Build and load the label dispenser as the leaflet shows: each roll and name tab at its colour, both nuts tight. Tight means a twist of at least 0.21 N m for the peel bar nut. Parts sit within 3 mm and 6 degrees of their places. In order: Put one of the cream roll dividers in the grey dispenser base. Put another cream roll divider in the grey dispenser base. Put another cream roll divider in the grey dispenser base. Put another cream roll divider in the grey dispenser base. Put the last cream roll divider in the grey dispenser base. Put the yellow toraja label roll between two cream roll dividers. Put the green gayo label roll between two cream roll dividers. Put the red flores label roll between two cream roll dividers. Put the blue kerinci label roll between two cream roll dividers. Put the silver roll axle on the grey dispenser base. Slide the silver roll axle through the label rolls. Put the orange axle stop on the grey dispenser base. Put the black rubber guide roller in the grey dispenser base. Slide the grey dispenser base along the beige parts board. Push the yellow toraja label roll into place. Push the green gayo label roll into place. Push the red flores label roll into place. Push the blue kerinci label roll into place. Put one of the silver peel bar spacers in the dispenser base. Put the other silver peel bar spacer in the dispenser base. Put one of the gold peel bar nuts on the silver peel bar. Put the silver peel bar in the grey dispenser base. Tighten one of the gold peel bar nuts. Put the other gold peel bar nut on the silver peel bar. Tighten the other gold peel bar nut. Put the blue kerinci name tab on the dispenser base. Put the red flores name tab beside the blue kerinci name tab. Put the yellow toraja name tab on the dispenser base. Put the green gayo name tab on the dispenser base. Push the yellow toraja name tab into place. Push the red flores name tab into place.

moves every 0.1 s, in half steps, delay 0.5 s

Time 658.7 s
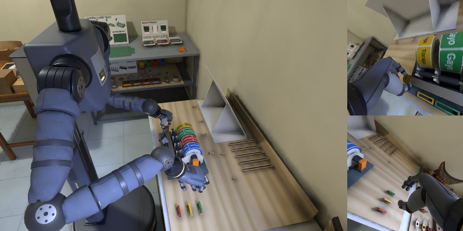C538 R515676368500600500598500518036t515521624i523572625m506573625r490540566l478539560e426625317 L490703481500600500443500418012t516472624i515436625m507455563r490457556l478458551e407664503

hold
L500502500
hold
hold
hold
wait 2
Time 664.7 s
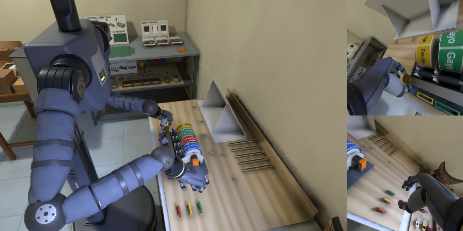C538 R515676368500600500598500518036t515521624i523572625m506573625r490540566l478539560e426625317 L490704481500600500443500418016t514475624i516433625m507455569r490458562l479459556e406664503

Lt497487498i505512497
Lt496487498i504512497
Lt498486498i503513497
Lt499486498i501513497
Li500513497
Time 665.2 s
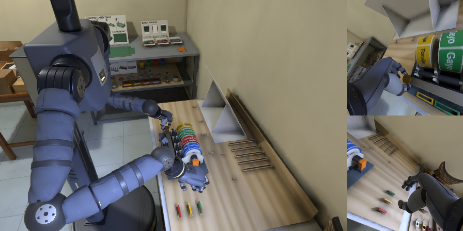C538 R515677368500600500598500518036t515521624i523572625m506573625r490540566l478539560e426625317 L490704481500600500443500418012t512472624i517436625m507455569r490458562l479459556e406664503

Lt497498499i503502499
Lt495501499i504499499
Lt495502500
Lt500505500i499495500
Lt508507500i493493500
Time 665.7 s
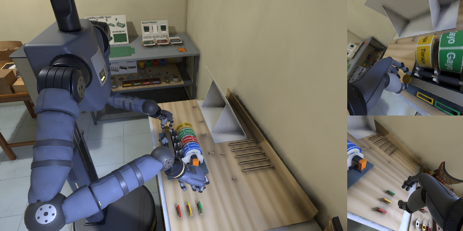C538 R515677368500600500598500518036t515521624i523572625m506573625r490540566l478539560e426625317 L490704481500600500443500418005t503467624i527440626m507455569r490458562l479459556e406664503

Lt514508500i487492500
Lt514506500i487495500
Lt509500500i491501500
Lt505493499i497508499
Lt502488498i500512498
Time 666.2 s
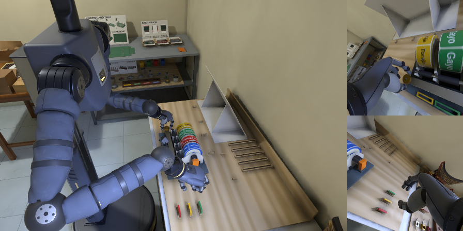C538 R515676368500600500598500518036t515521624i523572625m506573625r490540566l478539560e426625317 L490704481500600500443500418009t499470624i530438625m507455569r490458562l479459556e406664503

Lt499488498i502512498
Lt498489498
Lt498489498i503511497
Lt497489497i503511496
Lt496488497i504511496
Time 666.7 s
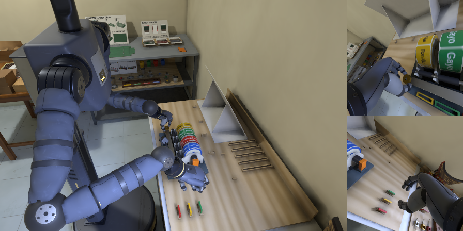C538 R515676368500600500598500518036t515521624i523572625m506573625r490540566l478539560e426625317 L490704481500600500443500418013t515473624i515435625m507455569r490458562l479459556e406664503

Lt496487498i504512497
Lt497486498i504513497
Lt498486498i503513497
Lt500486498i501513497
Lt496497500i503503500
Lt496500500i504500500
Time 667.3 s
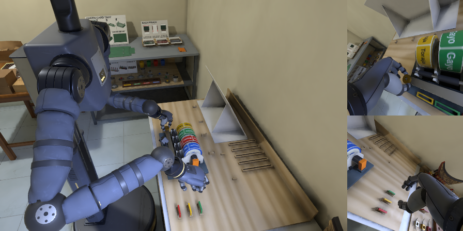C538 R515677368500600500598500518036t515521624i523572625m506573625r490540566l478539560e426625317 L490704481500600500443500418011t511472624i519437625m507455569r490458562l479459556e406664503

Lt495502500i504499500
Lt498504500i501497500
Lt505507500i495494500
Lt512508500i489492500
Lt515507500i486494500
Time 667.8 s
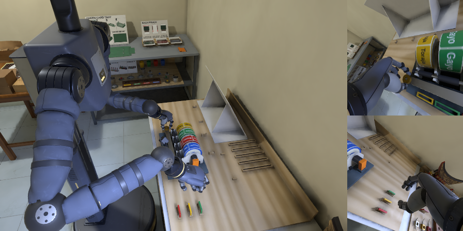C538 R515676368500600500598500518036t515521624i523572625m506573625r490540566l478539560e426625317 L490704481500600500443500418004t501467624i528441626m507455569r490458562l479459556e406664503

Lt511502499i489498499
Lt506495499i495505499
Lt503489498i499511498
Lt502488498i501512498
Lt499489498i502511497
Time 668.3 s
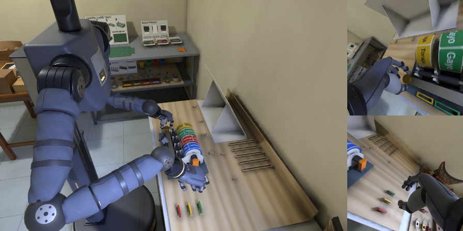C538 R515676368500600500598500518036t515521624i523572625m506573625r490540566l478539560e426625317 L490704481500600500443500418013t504473624i526435626m507455569r490458562l479459556e406664503

Lt498489498
Lt497489498i503511497
Lt496488498i504511497
Lt496487498i505512497
Lt497486498i505513497
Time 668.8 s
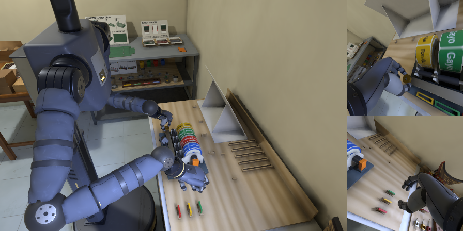C538 R515676368500600500598500518036t515521624i523572625m506573625r490540566l478539560e426625317 L490704481500600500443500418012t514472624i515436625m507455569r490458562l479459556e406664503

Lt498486498i503513497
Lt499486498i501513497
Li499513497
Lt496499499i503502499
Lt495502500i504499499
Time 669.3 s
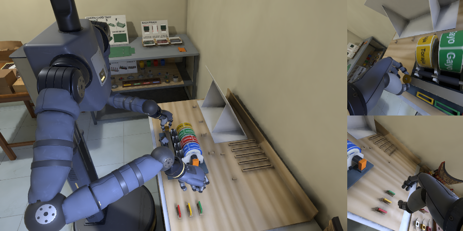C538 R515677368500600500598500518036t515521624i523572625m506573625r490540566l478539560e426625317 L490704481500600500443500418010t508471624i522437626m507455569r490458562l479459556e406664503

Lt497503500i504497499
Lt502506500i498495500
Lt509508500i491493500
Lt514508500i486493500
Lt513504500i488496500
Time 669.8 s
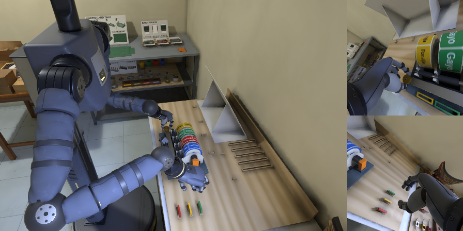C538 R515677368500600500598500518036t515521624i523572625m506573625r490540566l478539560e426625317 L490704481500600500443500418004t500466624i529441626m507455569r490458562l479459556e406664503

Lt508498499i493502499
Lt504491499i498509499
Lt502488498i500513498
Lt499489498i501511498
Li502511498
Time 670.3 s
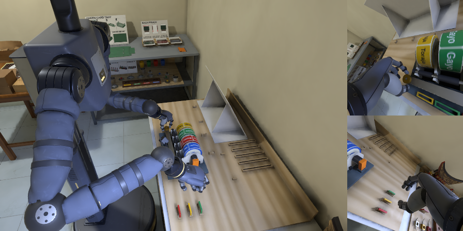C538 R515676368500600500598500518036t515521624i523572625m506573625r490540566l478539560e426625317 L490704481500600500443500418017t509476624i520432625m507455569r490458562l479459556e406664503

Lt498489498i504511497
Lt497488498i504511497
Lt496487498i504511497
Lt496486498i504512497
Lt497486498i504513497
Lt499486498i503513497
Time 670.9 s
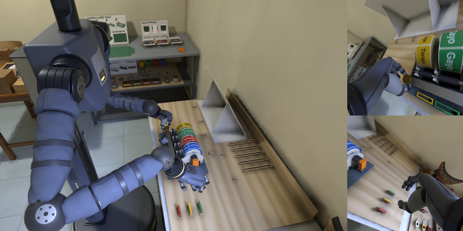C538 R515677368500600500598500518036t515521624i523572625m506573625r490540566l478539560e426625317 L490704481500600500443500418012t513472624i515436625m507455569r490458562l479459556e406664503

Lt501486498i500513497
Lt497498499i502503499
Lt496501499i504500499
Lt496502500i504498499
Lt499504500i500496500
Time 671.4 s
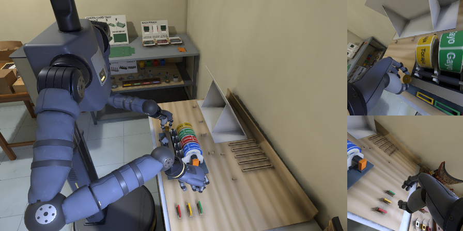C538 R515677368500600500598500518036t515521624i523572625m506573625r490540566l478539560e426625317 L490704481500600500443500418008t505469624i524438626m507455569r490458562l479459556e406664503

Lt506507500i494493500
Lt513508500i488492500
L500500500t514507500i486494500
Lt510501500i490500500
Lt505494499i496507499
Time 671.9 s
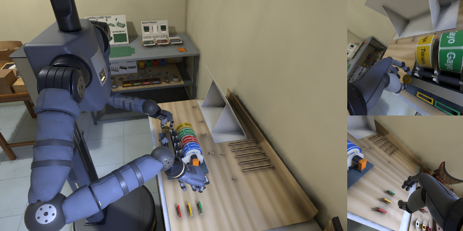C538 R515677368500600500598500518036t515521624i523572625m506573625r490540566l478539560e426625317 L490704481500600500443500418005t499468623i531441625m507455569r490458562l479459556e406664503

Lt503488498i500512498
Lt501488498i501512498
Lt499490498i502511498
Lt498490498i503511497
Lt497489498i504511497
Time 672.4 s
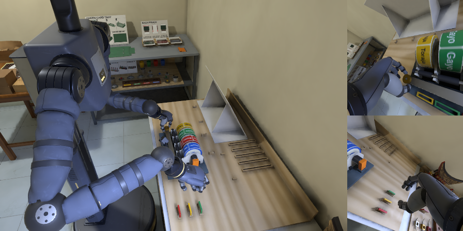C538 R515676368500600500598500518036t515521624i523572625m506573625r490540566l478539560e426625317 L490704481500600500443500418018t513476624i516431625m507455569r490458562l479459556e406664503

Lt496488498i504511497
Lt496487498i504512497
Lt497486498i504513497
Lt498486498
Lt500486498i501513496
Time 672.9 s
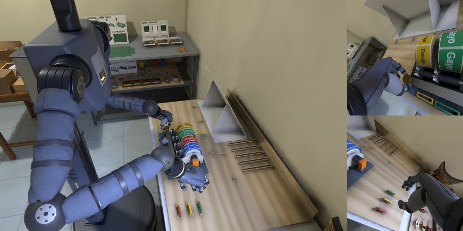C538 R515676368500600500598500518036t515521624i523572625m506573625r490540566l478539560e426625317 L490704481500600500443500418012t513472624i517436625m507455569r490458562l479459556e406663503

Li499513496
Lt496499500i504502500
Lt495502500i504499500
Lt497504500i502497500
Lt503507500i497494500
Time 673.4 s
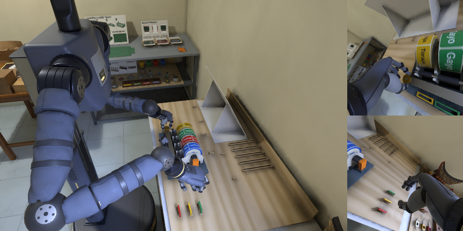C538 R515677368500600500598500518036t515521624i523572625m506573625r490540566l478539560e426625317 L490704481500600500443500418006t504468624i526439626m507455569r490458562l479459556e406664503

Lt510508500i490492500
Lt515507500i486493500
Lt512503499i488497499
Lt507497499i494504499
Lt503491498i499510498
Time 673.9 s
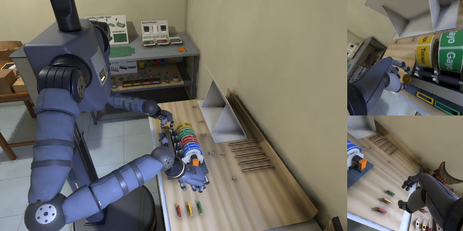C538 R515677368500600500598500518036t515521624i523572625m506573625r490540566l478539560e426625317 L489704481500600500443500418007t498469624i531439625m507455569r490458562l479459556e406664503

Lt502488498i501513498
Lt499489498
Lt498490498i502511497
Lt497489498i503511497
Lt497488498i504511497
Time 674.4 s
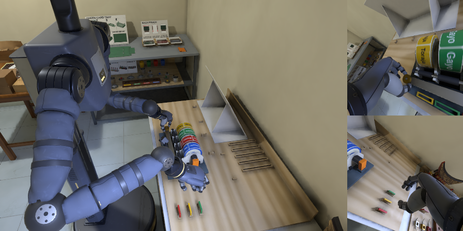C538 R515676368500600500598500518036t515521624i523572625m506573625r490540566l478539560e426625317 L489704481500600500443500418014t514474623i516434625m507455569r490458562l479459556e406664503

Lt497487498i505512497
Lt497486498i505512497
Lt497486498i503513497
Lt499486498i501513497
Lt501487498i500513497
Lt497498499i503503499
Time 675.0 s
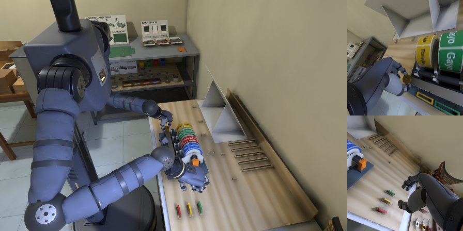C538 R515677368500600500598500518036t515521624i523572625m506573625r490540566l478539560e426625317 L490704481500600500443500418011t511472624i518436625m507455569r490458562l479459556e406664503

Lt495501500i504499500
Lt496503500
Lt500505500i499495500
Lt508507500i493493500
Lt513508500i487492500
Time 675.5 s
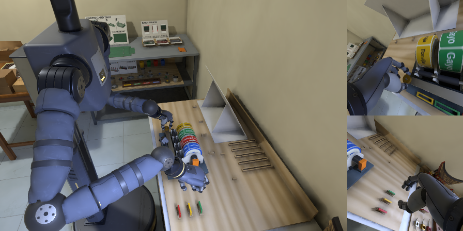C538 R515677368500600500598500518036t515521624i523572625m506573625r490540566l478539560e426625317 L490704481500600500443500418004t502467624i528441626m507455569r490458562l479459556e406664503

Lt514506500i487495500
Lt509500499i491501499
Lt505493498i497508498
Lt502488498i500512498
Lt499489498i502512497
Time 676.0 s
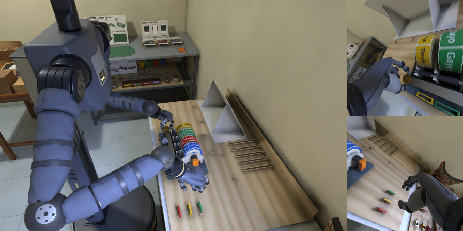C538 R515676368500600500598500518036t515521624i523572625m506573625r490540566l478539560e426625317 L489704481500600500443500418011t501471624i528436626m507455569r490458562l479459556e406664503

hold
Lt498489498i503511497
Lt497489498i504511497
Lt496488498i504511497
Lt496487498i504512497
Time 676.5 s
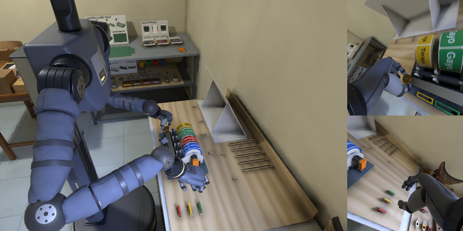C538 R515676368500600500598500518036t515521624i523572625m506573625r490540566l478539560e426625317 L489704481500600500443500418012t515472623i515436625m507455569r490458562l479459556e406664503

Lt497486498i504513497
Lt498486498i503514497
Lt500486498
Lt497497500i503503500
Lt496500500i503500500
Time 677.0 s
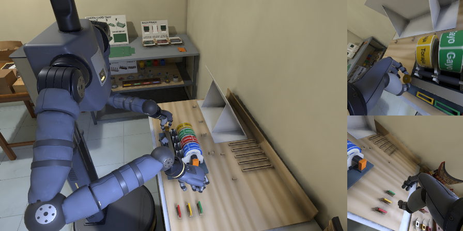C538 R515676368500600500598500518036t515521624i523572625m506573625r490540566l478539560e426625317 L489704481500600500443500418011t509471624i520436625m507455569r490458562l479459556e406664503

Lt496502500i504499499
Lt499504500i501497499
Lt505507500i496494500
Lt512508500i489492500
Lt515507500i486493500
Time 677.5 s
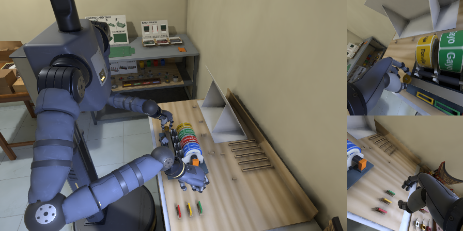C538 R515677368500600500598500518036t515521624i523572625m506573625r490540566l478539560e426625317 L490704481500600500443500418004t501466624i529441626m507455569r490458562l479459556e406664503

Lt511502500i489498500
Lt506496499i495505499
Lt502490498i499511498
Lt501488498i501513498
Lt498489498
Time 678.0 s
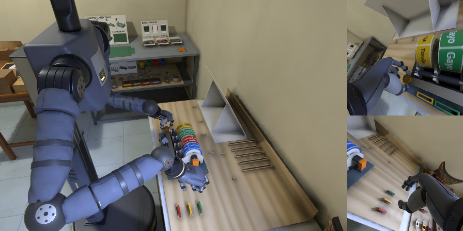C538 R515676368500600500598500518036t515521624i523572625m506573625r490540566l478539560e426625317 L489704481500600500443500418015t507474624i524433625m507455569r490458562l479459556e406664503

Li503511498
Lt497489498i503511497
Lt496488497i504511496
Lt496487497i504512496
Lt496486498i504512497
Lt497486498i503513497
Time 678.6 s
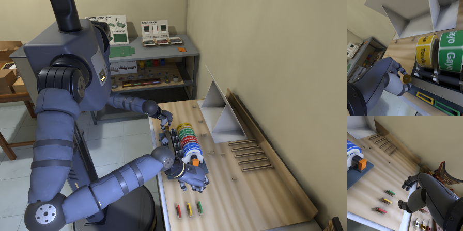C538 R515676368500600500598500518036t515521624i523572625m506573625r490540566l478539560e426625317 L490704481500600500443500418012t514472624i516436625m507455569r490458562l479459556e406663503

Lt499486498
Lt501487498i500513497
Lt497499500i504502500
Lt495502500i505499500
Lt496503500
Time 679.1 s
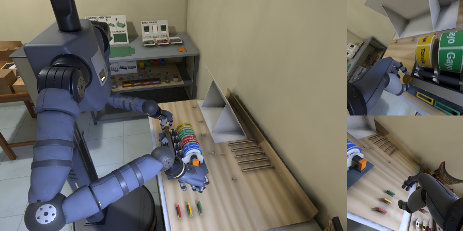C538 R515677368500600500598500518036t515521624i523572625m506573625r490540566l478539560e426625317 L490704481500600500443500418009t507470624i523438625m507455569r490458562l479459556e406664503

Lt502506500i498495499
Lt509508500i491493500
Lt514508500i486492500
Lt513504500i487496500
Lt509498499i493502499
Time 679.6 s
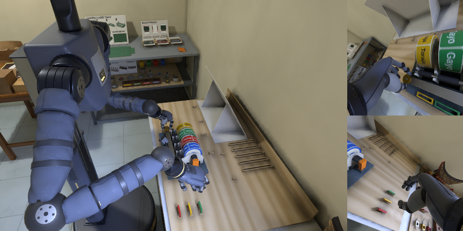C538 R515677368500600500598500518036t515521624i523572625m506573625r490540566l478539560e426625317 L490704481500600500443500418004t500467624i530441626m507455569r490458562l479459556e406664503

Lt504491498i498509498
Lt502488498i501512498
Lt498489498i501511498
Li502511498
Lt498489498i503511497
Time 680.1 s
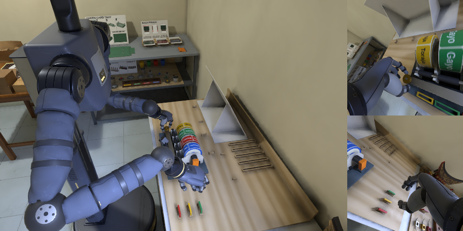C538 R515676368500600500598500518036t515521624i523572625m506573625r490540566l478539560e426625317 L489704481500600500443500418018t511476624i518432625m507455569r490458562l479459556e406664503

Lt497489498i504511497
Lt496488498i504512497
L500502500t496487498i504512497
Lt497486498i504513497
Lt498486498i502513497
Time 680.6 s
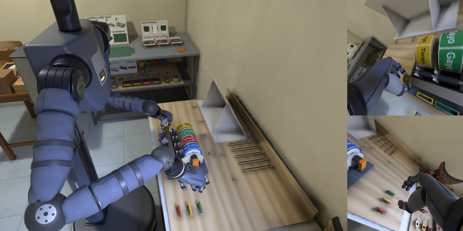C538 R515677368500600500598500518036t515521624i523572625m506573625r490540566l478539560e426625317 L490704481500600500443500418012t514472624i516436625m507455569r490458562l479459556e406664503

Lt500486498i500513497
Lt497497500i503503500
Lt496501500i504500499
Lt496502500i504498499
Lt499504500i500496500
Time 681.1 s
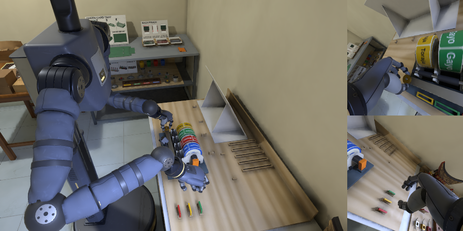C538 R515676368500600500598500518036t515521624i523572625m506573625r490540566l478539560e426625317 L490704481500600500443500418007t505469624i525439626m507455569r490458562l479459556e406664503

Lt506507500i494493500
Lt513508500i488492500
Lt515507500i486494500
Lt511501499i491499499
Lt505494499i496507499
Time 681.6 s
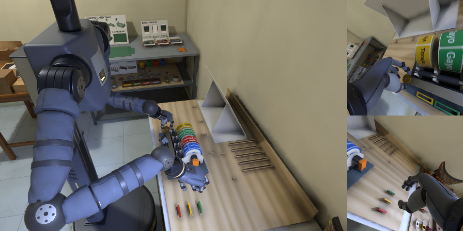C538 R515677368500600500598500518036t515521624i523572625m506573625r490540566l478539560e426625317 L490704481500600500443500418006t498468624i531440625m507455569r490458562l479459556e406664503

Lt502489498i500512498
Lt501488498i501512498
Lt498489498
Li503511498
Lt497489497i504511497
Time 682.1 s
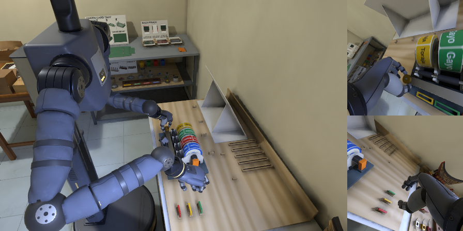C538 R515676368500600500598500518036t515521624i523572625m506573625r490540566l478539560e426625317 L490704481500600500443500418017t514475624i516432625m507455569r490458562l479459556e406664503

Lt496488498i504511497
Lt496487498i504512497
Lt497486498i504512497
Lt498486498i503513497
Lt500486498i501513497
hold
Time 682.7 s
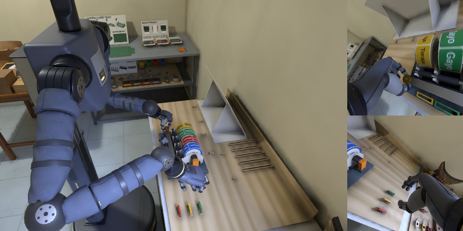C538 R515676368500600500598500518036t515521624i523572625m506573625r490540566l478539560e426625317 L490704481500600500443500418012t513472624i518436626m507455569r490458562l479459556e406664503

Lt496499500i503501500
Lt495502500i504498500
Lt497503500i503497500
Lt503506500i497494500
Lt510508500i490492500
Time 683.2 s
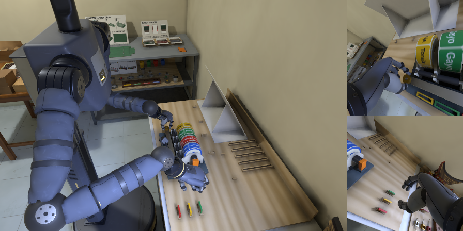C538 R515676368500600500598500518036t515521624i523572625m506573625r490540566l478539560e426625317 L490704481500600500443500418005t503468624i527440626m507455569r490458562l479459556e406664503

Lt515508500i486493500
Lt512504499i488497499
Lt507497499i494504499
Lt503490498i498510498
Lt502487498i501513498
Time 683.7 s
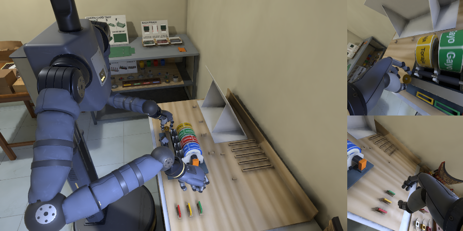C538 R515677368500600500598500518036t515521624i523572625m506573625r490540566l478539560e426625317 L490704481500600500443500418008t499469624i531438626m507455569r490458562l479459556e406664503

Lt499489498
Lt498490498i502511497
Lt497489498i503511497
Lt497488498i505511497
Lt496487498i505512497
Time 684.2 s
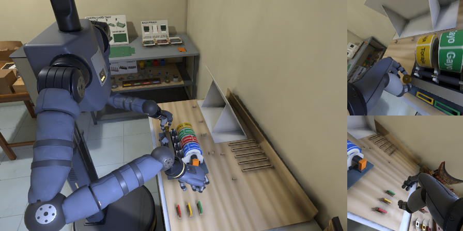C538 R515676368500600500598500518036t515521624i523572625m506573625r490540566l478539560e426625317 L490704481500600500443500418013t514473623i516435625m507455569r490458562l479459556e406664503

Lt496486498i504512497
Lt498486498i503513497
Lt499486498i502513497
Li500513496
Lt497498499i503502499
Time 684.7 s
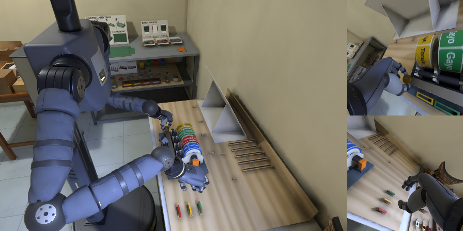C538 R515676368500600500598500518036t515521624i523572625m506573625r490540566l478539560e426625317 L490704481500600500443500418011t510472624i520437626m507455569r490458562l479459556e406664503

Lt496501500i504499500
Lt496503500i503498500
Lt500505500i499495500
Lt507507500i492493500
Lt513508500i487492500
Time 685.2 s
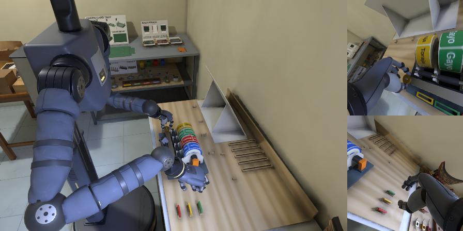C538 R515677368500600500598500518036t515521624i523572625m506573625r490540566l478539560e426625317 L490704481500600500443500418003t502466624i528441626m507455569r490458562l479459556e406664503

Lt514506500i487495500
Lt510500499i492501499
Lt505493499i497508499
Lt502488498i500512498
Lt499488498i502512498
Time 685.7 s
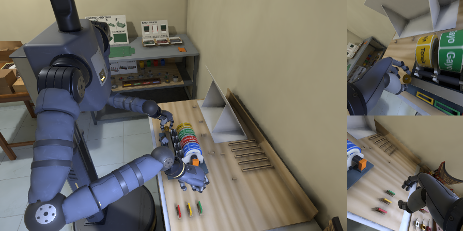C538 R515676368500600500598500518036t515521624i523572625m506573625r490540566l478539560e426625317 L490704481500600500443500418013t503472624i526435626m507455569r490458562l479459556e406664503

Lt498489498
Li503511497
Lt497489498i503511497
Lt497488498i504511497
Lt497487498i504512497
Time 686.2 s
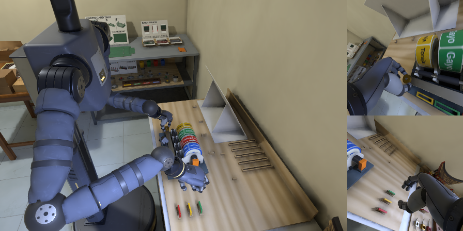C538 R515676368500600500598500518036t515521624i523572625m506573625r490540566l478539560e426625317 L490704481500600500443500418012t515472624i515436625m507455569r490458562l479459556e406664503

Lt497487497i503513496
Lt498486497i502513496
Lt500487498
Lt497498500i503503500
Lt496501500i503500500
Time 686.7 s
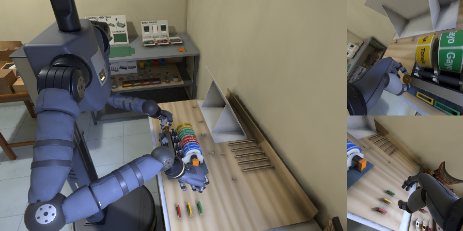C538 R515676368500600500598500518036t515521624i523572625m506573625r490540566l478539560e426625317 L490704481500600500443500418011t510471624i520437626m507455569r490458562l479459556e406664503

Lt496502500i504498500
Lt498503500i501497500
Lt505506500i496494500
Lt511507500i490494500
Lt513506500i487495500
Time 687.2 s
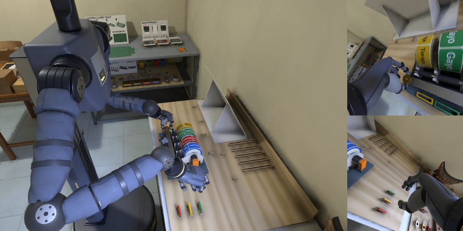C538 R515677368500600500598500518036t515521624i523572625m506573625r490540566l478539560e426625317 L490704481500600500443500418006t502468624i528440626m507455569r490458562l479459556e406664503

Lt510501500i490499500
Lt505495499i495505499
Lt503489498i500511498
Lt501487498i501513498
Lt499489498i502511497
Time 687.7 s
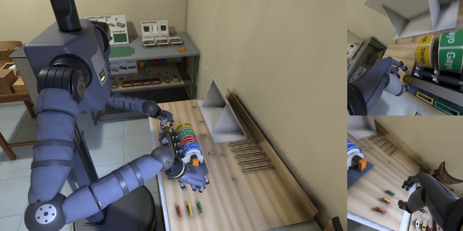C538 R515676368500600500598500518036t515521624i523572625m506573625r490540566l478539560e426625317 L490704481500600500443500418016t507475624i523433626m507455569r490458562l479459556e406664503

hold
hold
Lt499490497i502510497
Lt498489497
Li502510497
Li502511497
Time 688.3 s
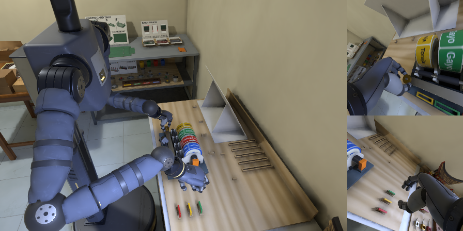C538 R515676368500600500598500518036t515521624i523572625m506573625r490540566l478539560e426625317 L490704481500600500443500418012t514472624i515436626m507455569r490458562l479459556e406664503

Lt499489498i502511497
hold
Lt499501500i501499500
Lt499504500i502496500
Lt499504500i501496500
